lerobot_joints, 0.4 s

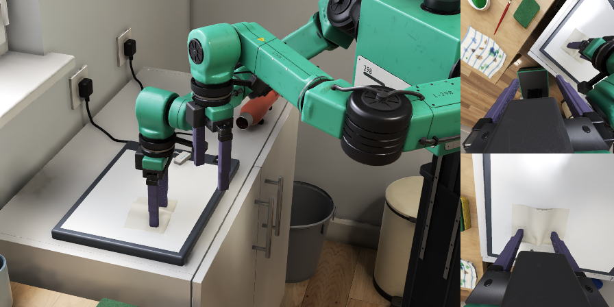R joints 32 39 -40 98 49 -99 74, 477 -239 35, 1 0 -100, -62 -79 0, 59. L joints 88 3 -82 87 87 -98 83, 443 -85 204, 0 0 -100, 0 -100 0, 80. Torso joints 780. Camera 969 920 896, -42 -75 -50, -88 47 3
{"right_j1.pos": 31.9, "right_j2.pos": 38.9, "right_j3.pos": -40.0, "right_j4.pos": 98.0, "right_j5.pos": 48.8, "right_j6.pos": -98.6, "right_j7.pos": 74.3, "right_grip.pos": 74, "left_j1.pos": 87.9, "left_j2.pos": 3.5, "left_j3.pos": -82.1, "left_j4.pos": 86.8, "left_j5.pos": 87.5, "left_j6.pos": -97.7, "left_j7.pos": 83.0, "left_grip.pos": 100, "t1.pos": 780.1}

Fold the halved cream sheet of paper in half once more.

{"right_j1.pos": 31.4, "right_j2.pos": 39.2, "right_j3.pos": -39.7, "right_j4.pos": 99.1, "right_j5.pos": 48.9, "right_j6.pos": -99.0, "right_j7.pos": 74.8, "right_grip.pos": 55, "left_j1.pos": 88.0, "left_j2.pos": 3.5, "left_j3.pos": -82.1, "left_j4.pos": 86.8, "left_j5.pos": 87.5, "left_j6.pos": -97.7, "left_j7.pos": 83.1, "left_grip.pos": 100, "t1.pos": 780.1}
